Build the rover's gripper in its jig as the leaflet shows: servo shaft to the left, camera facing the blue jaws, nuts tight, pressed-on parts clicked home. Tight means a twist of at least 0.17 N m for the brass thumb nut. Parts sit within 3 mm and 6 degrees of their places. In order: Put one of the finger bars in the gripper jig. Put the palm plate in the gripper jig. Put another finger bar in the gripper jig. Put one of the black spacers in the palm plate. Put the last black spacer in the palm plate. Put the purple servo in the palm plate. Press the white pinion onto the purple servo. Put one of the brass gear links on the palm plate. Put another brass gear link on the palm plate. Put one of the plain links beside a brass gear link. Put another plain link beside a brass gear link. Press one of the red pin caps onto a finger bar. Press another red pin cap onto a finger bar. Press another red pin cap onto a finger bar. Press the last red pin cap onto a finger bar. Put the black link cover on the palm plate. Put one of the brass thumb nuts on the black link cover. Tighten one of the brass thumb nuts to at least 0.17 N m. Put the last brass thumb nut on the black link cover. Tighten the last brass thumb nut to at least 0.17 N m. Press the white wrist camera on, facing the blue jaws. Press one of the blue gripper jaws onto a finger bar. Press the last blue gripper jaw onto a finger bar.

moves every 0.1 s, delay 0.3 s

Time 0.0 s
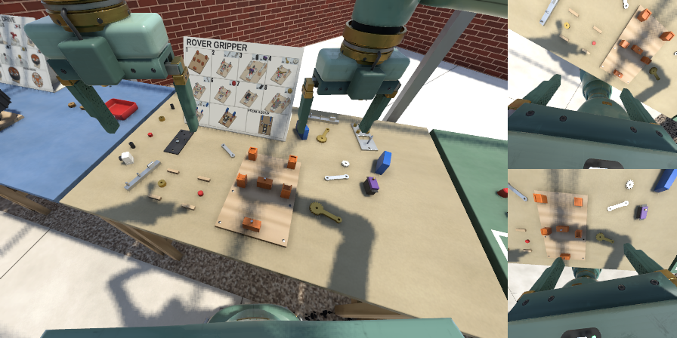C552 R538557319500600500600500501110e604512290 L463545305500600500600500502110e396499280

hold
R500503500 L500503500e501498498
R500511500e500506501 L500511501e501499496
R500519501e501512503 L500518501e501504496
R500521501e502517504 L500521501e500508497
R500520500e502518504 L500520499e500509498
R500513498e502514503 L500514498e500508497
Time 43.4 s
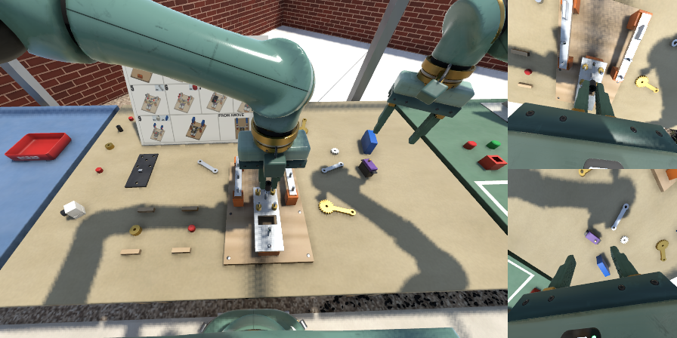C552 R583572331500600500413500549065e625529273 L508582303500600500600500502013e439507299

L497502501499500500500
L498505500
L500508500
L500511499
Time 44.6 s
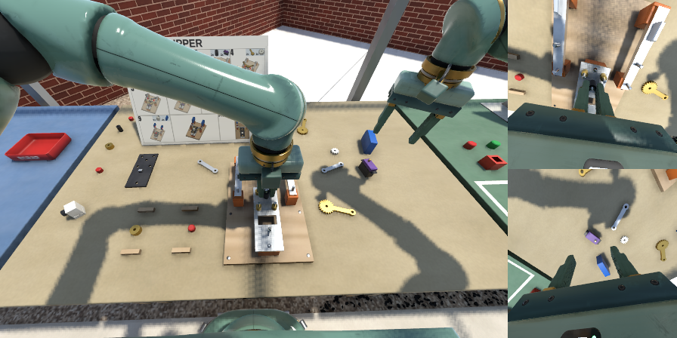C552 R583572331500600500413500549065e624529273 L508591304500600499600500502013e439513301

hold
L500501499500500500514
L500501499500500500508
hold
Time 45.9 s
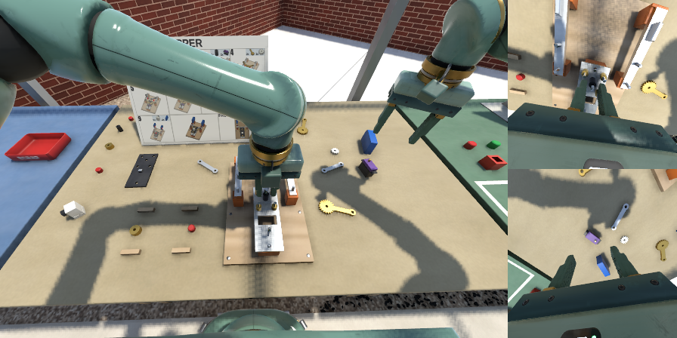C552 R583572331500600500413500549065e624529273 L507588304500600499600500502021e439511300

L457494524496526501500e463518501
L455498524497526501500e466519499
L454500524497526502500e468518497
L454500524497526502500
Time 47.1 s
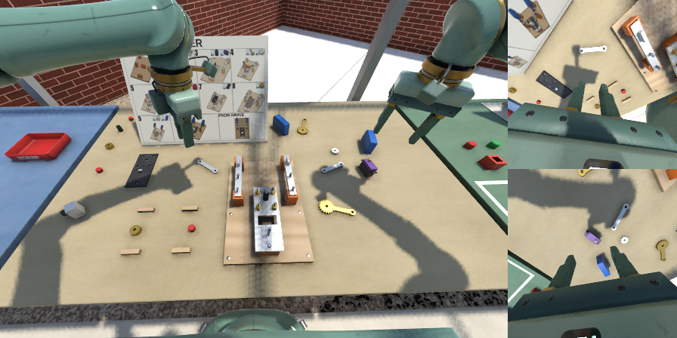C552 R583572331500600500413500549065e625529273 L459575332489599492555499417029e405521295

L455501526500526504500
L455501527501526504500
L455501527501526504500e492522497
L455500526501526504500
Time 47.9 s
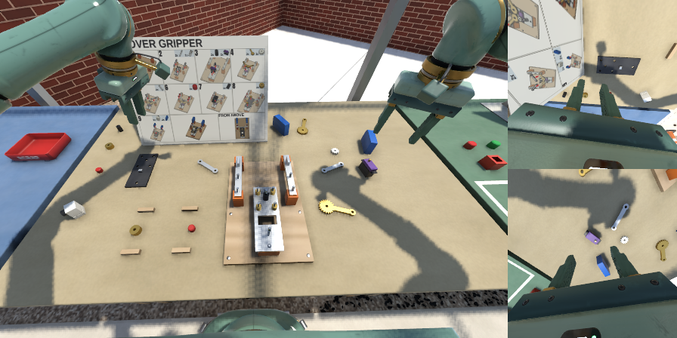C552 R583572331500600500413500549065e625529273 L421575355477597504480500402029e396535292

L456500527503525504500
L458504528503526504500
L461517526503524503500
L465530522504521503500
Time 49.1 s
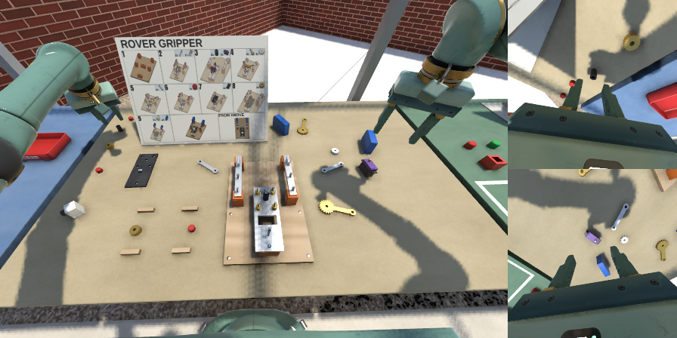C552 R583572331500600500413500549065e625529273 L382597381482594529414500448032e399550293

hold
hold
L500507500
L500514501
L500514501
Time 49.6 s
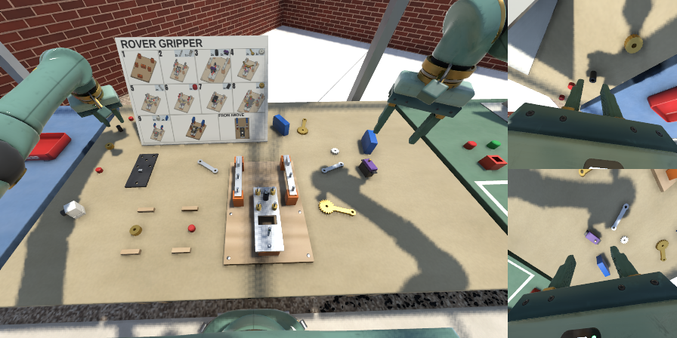C552 R583572331500600500413500549065e625529273 L382599381482594529414500448032e399551292

L500511500
L500505499500500500500
L500501499
hold
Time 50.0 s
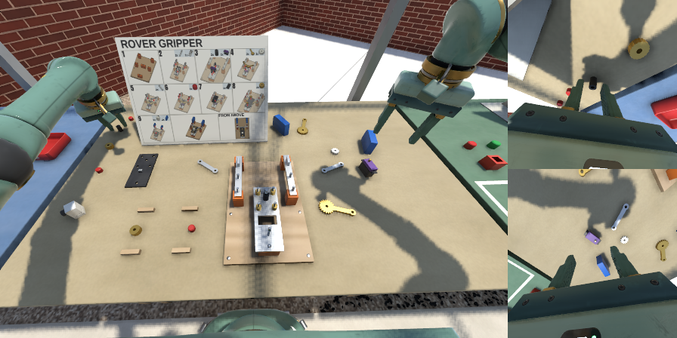C552 R583572331500600500413500549065e625529273 L381605381482594529414500448032e401553293

L500499500500500500468
hold
hold
hold
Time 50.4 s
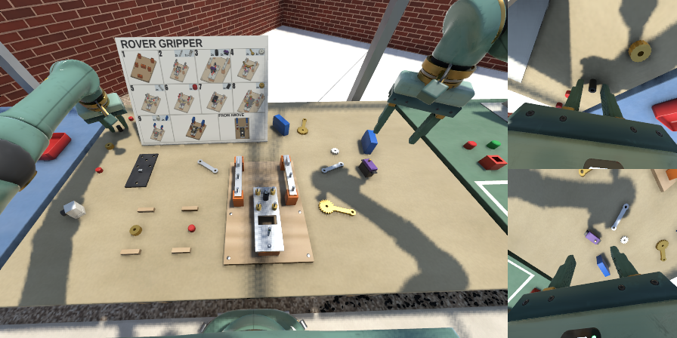C552 R583572331500600500413500549065e625529273 L382605381482594529414500448029e401553293

L500498499
L500491500
L500484500
L500483500
L500486499
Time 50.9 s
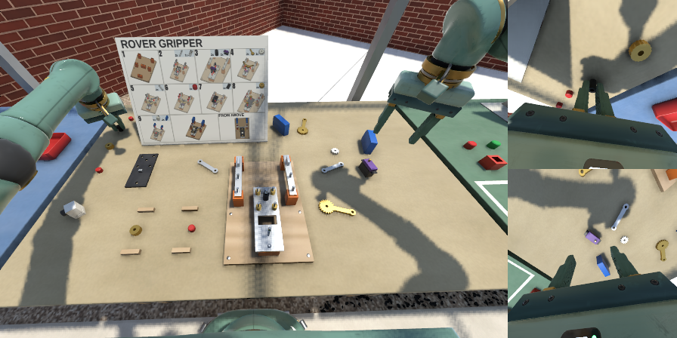C552 R583572331500600500413500549065e625529273 L382604381482594529414500448013e401552293

L500491499
hold
hold
hold
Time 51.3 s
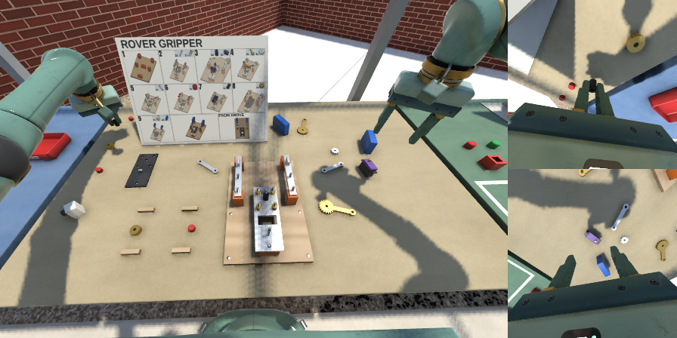C552 R583572331500600500413500549065e625529273 L382598381482594529414500448013e401550293

L502481499500499500500
L505463496500497500500
L513456489500492500500e488486495
L521460482500487500500e486489492
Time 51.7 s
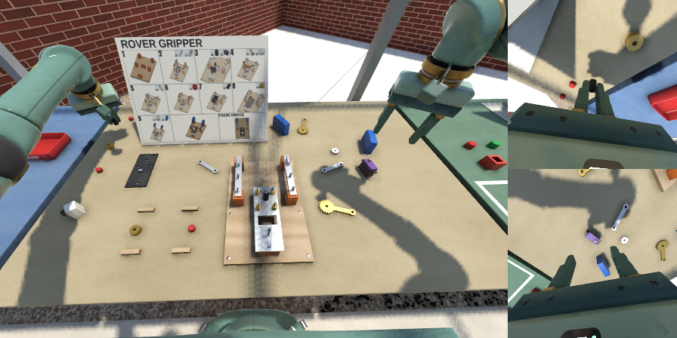C552 R583572331500600500413500549065e625529273 L382597381482594529415500448013e401550293

L529472474499482500500e487495492
L535484470499478499500
L538494468498476499500
L539499468498476499500
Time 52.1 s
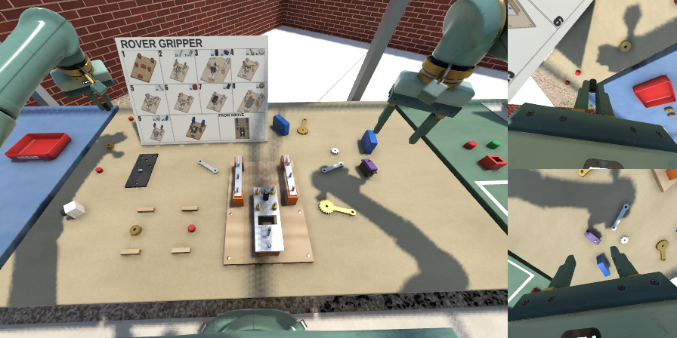C552 R583572331500600500413500549065e625529273 L388579376478594528423500436013e396545291

L540500468499475500500
L540500468499476500500
L541500467498476499500
L540500466498475499500
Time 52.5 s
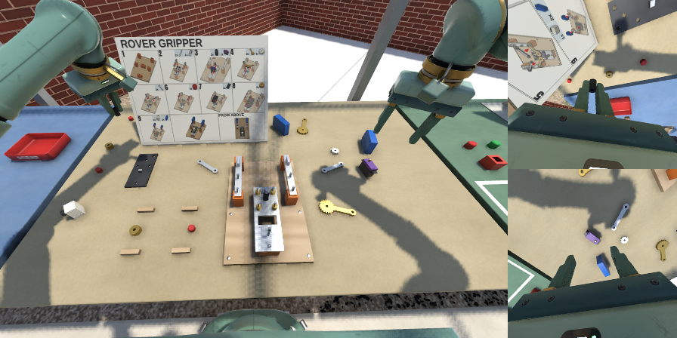C552 R583572331500600500413500549065e625529273 L405577362470594518450501413013e392544288

L540500466499475499500
L539500466499476499500
L540500466499475499500
L541500467499475499500
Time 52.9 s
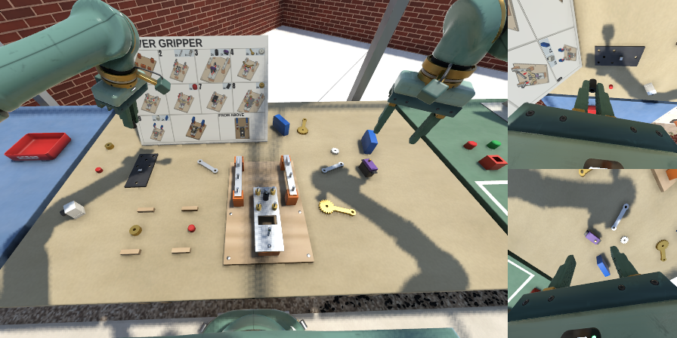C552 R583572331500600500413500549065e625529273 L422576348466594506484501401013e393536290

L543500467499475499500
L544500467498476499500
L543500467499475499500
L542499468499475500500
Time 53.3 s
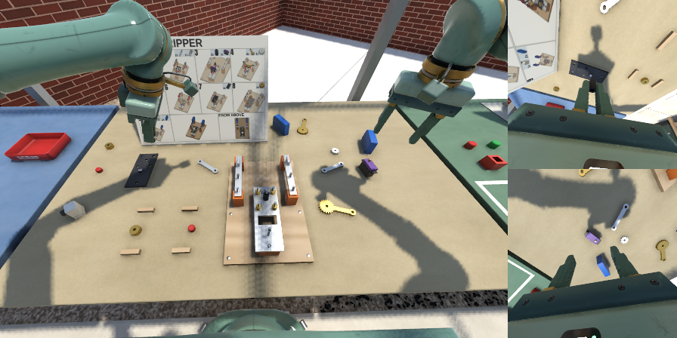C552 R583572331500600500413500549065e625529273 L439577334466594494520501402013e399525292

L543499468499476500500
L543499469499476499500e523489506
L542499468500475499500e521491505
L542499467500475499500
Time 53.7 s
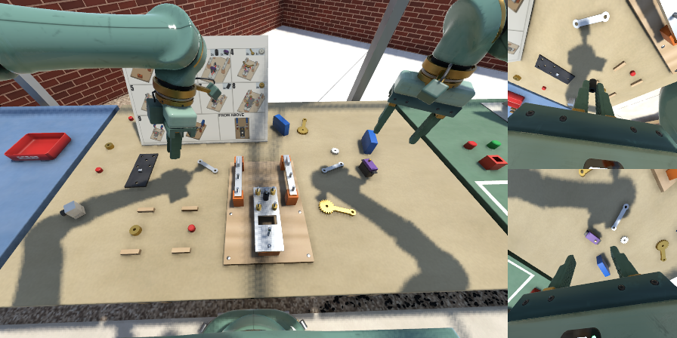C552 R583572331500600500413500549065e625529273 L457576320471594482554501416013e409516295

L543499467500475499500
L543499468499476499500
L543499468499476499500
L543500468500476499500
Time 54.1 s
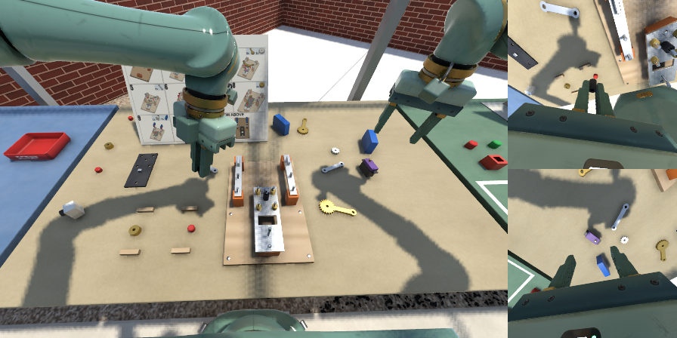C552 R583572331500600500413500549065e625529273 L475576306479594473581501441013e419510297

L542500469500476499500
L540500471499477499500
L536503473499479499500
L531507477500482499500
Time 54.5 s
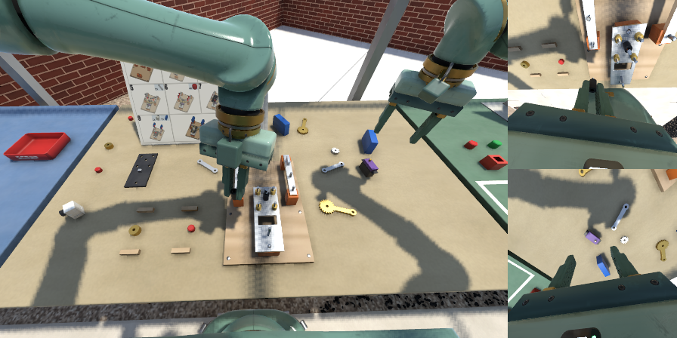C552 R583572331500600500413500549065e625529273 L493576292490594468596501473013e429506297

L519512486500489499500
L507516494
L502511498
L501503499500500499500
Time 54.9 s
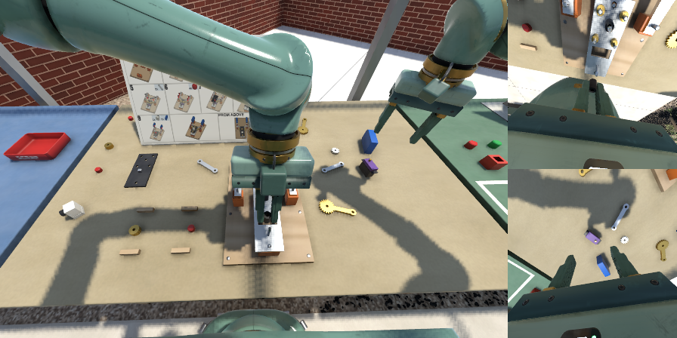C552 R583572331500600500413500549065e624529273 L507578282499594466600501500013e439503297

hold
hold
L499501500
L499503500
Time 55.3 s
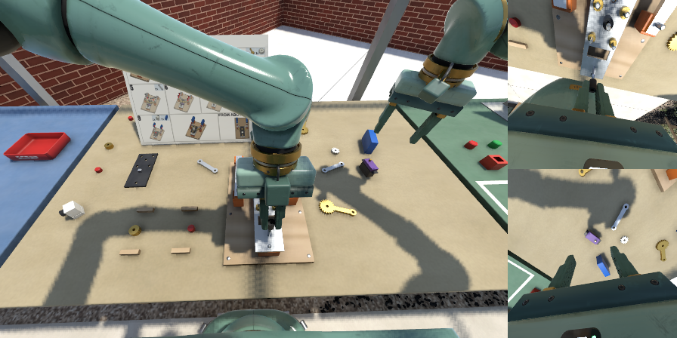C552 R583572331500600500413500549065e625529273 L508582281501594466600500502013e440505298

L499504499
L500506499
L500508500
L500509500
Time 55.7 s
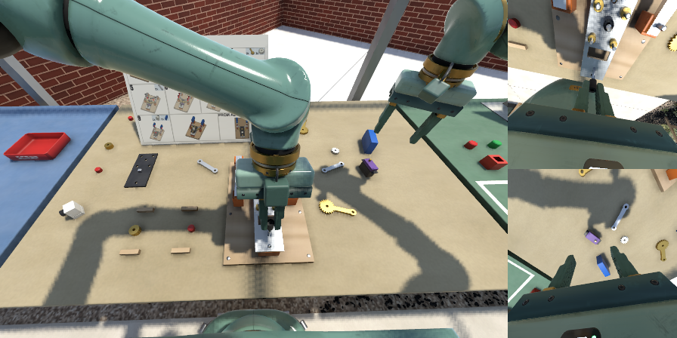C552 R583572331500600500413500549065e625529273 L508583281501594466600500502013e440506298

L500510499
L500510499
L499510499
L499510499
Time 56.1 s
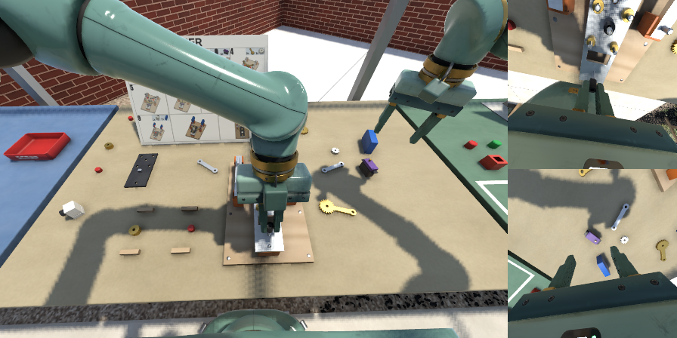C552 R583572331500600500413500549065e625529273 L508586281501594466600500502013e440508299

L500511500
L500510500
L500506500
hold
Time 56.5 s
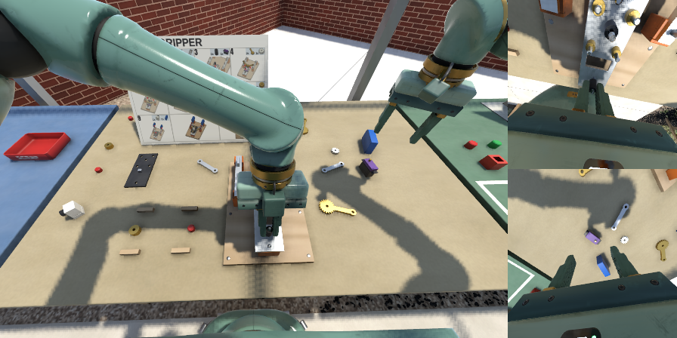C552 R583572331500600500413500549065e625529273 L508591281501594466600500502013e441510300

hold
hold
L500501499500500500515
L500501499500500500508
hold
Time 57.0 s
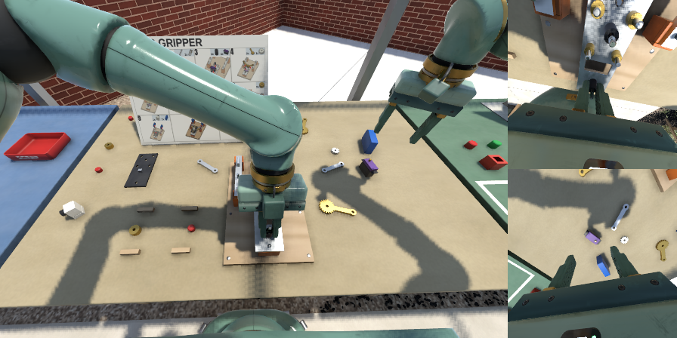C552 R583572331500600500413500549065e625529273 L508593281501594466600500502013e442512301

hold
hold
hold
hold
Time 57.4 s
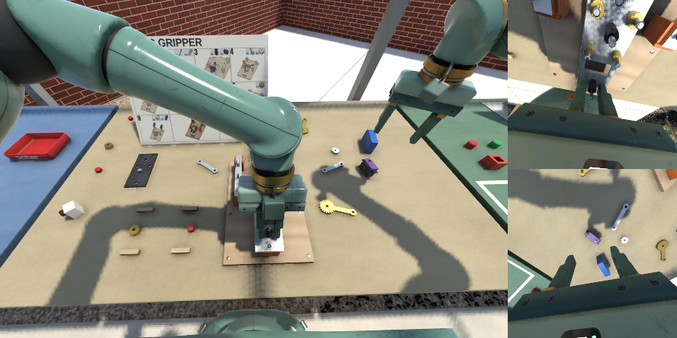C552 R583572331500600500413500549065e625529273 L508593281501594465600500502021e442512301

hold
hold
hold
L499500499
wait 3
R500509500500511500503 L500484499
R499519501500523500496 L498470500
R499526501500531500500 L486470508502500500500
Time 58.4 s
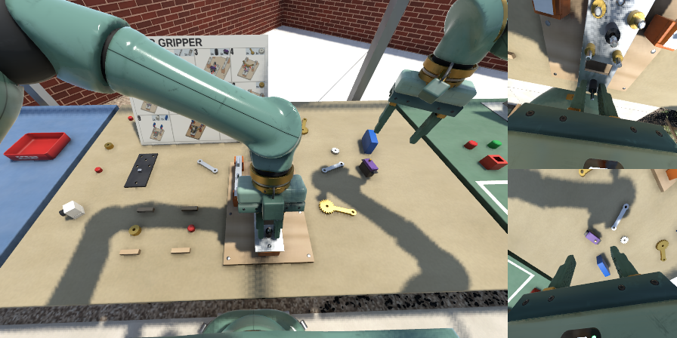C552 R583572331500600500413500549065e625529273 L508593281501594465600500502021e441512301

R498529501501534500500 L471478516504500500500
R499528501501535500500 L461485522505500500500
R500526501500534500497 L457489525505500501500
R501521501500526500507 L456492526505500501500
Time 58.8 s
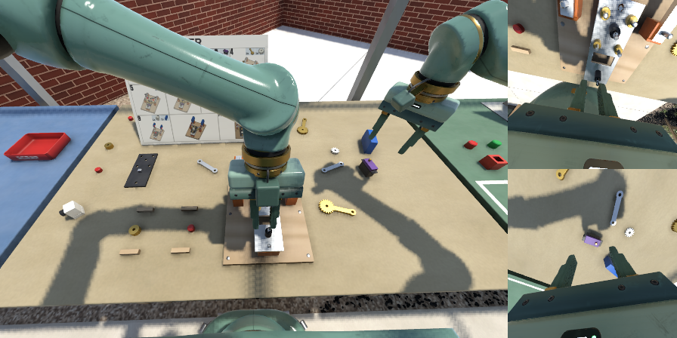C552 R583582332500600500440500580061e625535273 L502582285501595469600499502021e433505298

R501515501500518500500 L455493526506500501500
R500508500500510500500 L455493526506500501500
L457493526506500501500
L457494527506500501500
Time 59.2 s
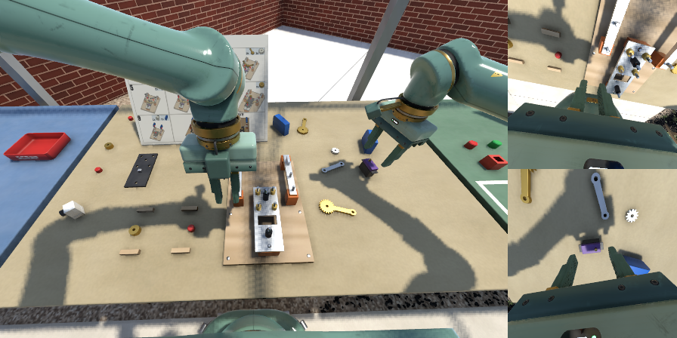C552 R583591332500600500475500597058e625540273 L485578295501597475600499503021e420503294

R500499499 L457494526506500501500
L456495526506500501500
L456495525506500501500
L455494526506500501500
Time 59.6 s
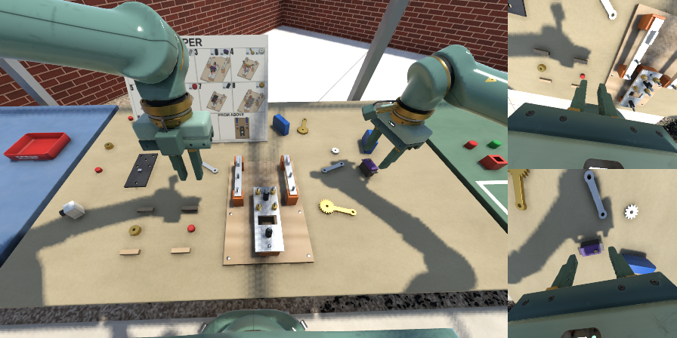C552 R583593332500600500480500598058e625541273 L467576306501599484600499503021e404503287

L454493526506500501500
L456494525506500501500
L461495523505500501500
L469499518504500501500
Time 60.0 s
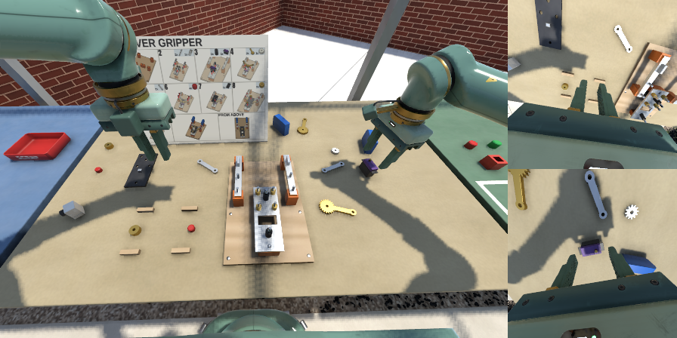C552 R583593332500600500480500598058e625541273 L445573319501600493600499503021e389508278

L479502512503500501500
L489502506
hold
hold
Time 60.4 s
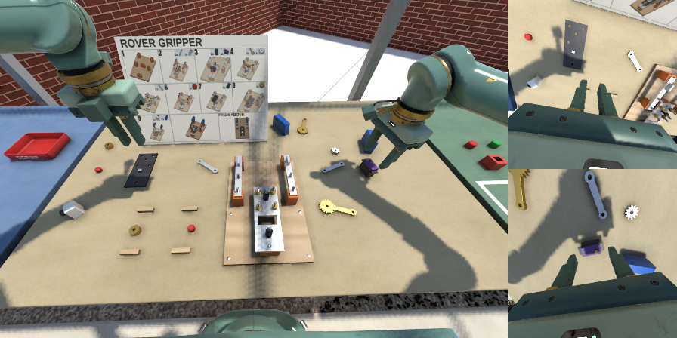C552 R583593332500600500480500598058e625541273 L433572327501600499600499503021e384511274

hold
hold
R500507499500501500500
R501514498
R501515498
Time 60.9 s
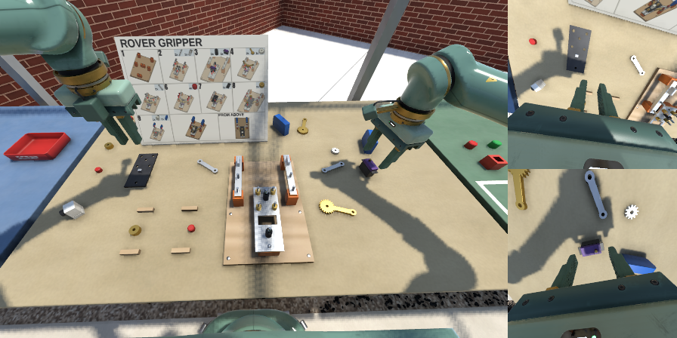C552 R583593332500600500480500598058e625541273 L431572328500600500600500503021e383512274

R501512498
R500507498
R500502499
hold
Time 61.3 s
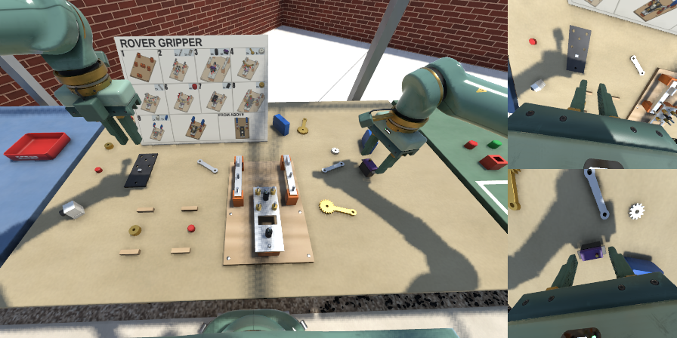C552 R583598332500600500481500598058e625543273 L431572328500600500600500503021e383511274

R500500500500501500469
hold
hold
R500499499
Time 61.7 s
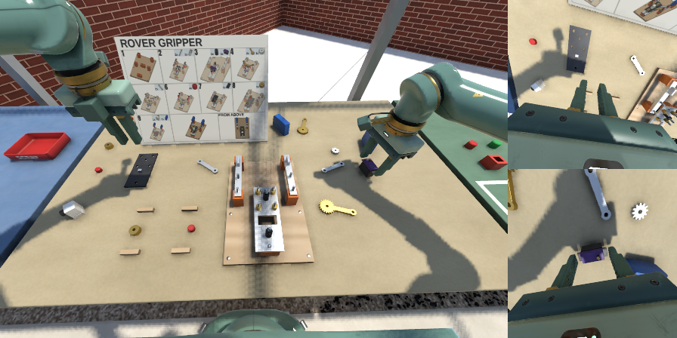C552 R583599332500600500481500598057e625544272 L431572328500600500600500503021e383511274

R500498499
R501490499
R501483500
R500482500
R499486499
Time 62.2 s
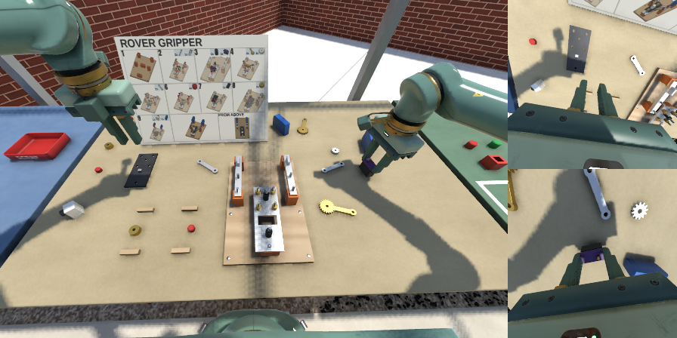C552 R583599331500600500482500598039e625544272 L431572328500600500600500503021e383511274

R500491499
hold
hold
hold
